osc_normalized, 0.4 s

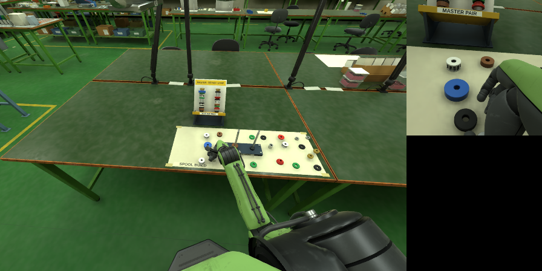R 542 -211 21, 29 33 -90, 76 -65 0, 30, tips 15 16 109, 15 78 112, 6 43 74, -10 40 65. Base. Head -18 48. Camera 125 -25 663, 64 -21 -74, -31 -95 0

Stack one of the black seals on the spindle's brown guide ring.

[0.002, 0.005, -0.007, 0.000, 0.000, 0.000, 0.47, -0.002, 0.024, -0.008, 0.000, 0.001, -0.003, 0.000, -0.008, -0.001, 0.000, 0.000, 0.006, 0.000, 0.000, 0.000, 0.000, 0.000]
